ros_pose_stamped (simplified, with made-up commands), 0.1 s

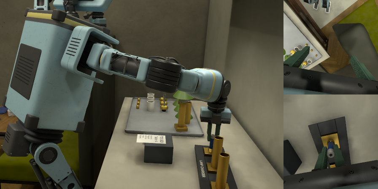R 381 -577 908, 0 0 -100, 69 -72 0, 17. L 353 249 1213, 0 0 -100, 0 100 0, 110. Base. Camera -516 -1195 1382, 62 73 -28, 77 -64 4
right_pose: {position: {x: 0.3809, y: -0.5770, z: 0.9083}, orientation: {x: -0.927, y: -0.375, z: -0.001, w: 0.001}}
right_gripper: {position: 0.0172}
left_pose: {position: {x: 0.3533, y: 0.2489, z: 1.2128}, orientation: {x: 0.000, y: 1.000, z: 0.000, w: 0.000}}
left_gripper: {position: 0.1100}
base: {forward: 0.0000, left: 0.0000, turn_left: 0.000}

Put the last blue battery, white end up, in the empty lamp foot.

right_pose: {position: {x: 0.3809, y: -0.5770, z: 0.9054}, orientation: {x: -0.927, y: -0.375, z: -0.001, w: 0.000}}
right_gripper: {position: 0.0123}
left_pose: {position: {x: 0.3535, y: 0.2490, z: 1.2125}, orientation: {x: 0.000, y: 1.000, z: 0.000, w: 0.000}}
base: {forward: 0.0000, left: 0.0002, turn_left: 0.000}
